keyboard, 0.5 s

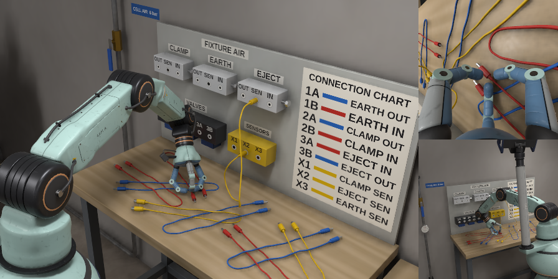R -55 862 1301, 14 77 -62, -18 64 75, 21, tips 0 -18 133, 16 10 133, -16 10 132. Base. Camera 880, 0 46 89, 100 0 0

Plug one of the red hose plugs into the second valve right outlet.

> d1 f11 s3 x5 thumb 0 5 0 index -4 -3 0 middle 3 -3 1
